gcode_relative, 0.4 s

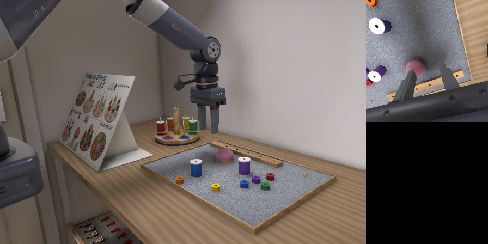R 615 -154 107, 2 -1 -100, 25 97 0, 46. Base. Camera -19 -650 333, 70 67 -25, 68 -73 -5

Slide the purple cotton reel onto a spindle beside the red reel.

G91 G1 X-16.3 Y-74.4 Z-14.3 A0.4 B0.5 C1.7 S45.7
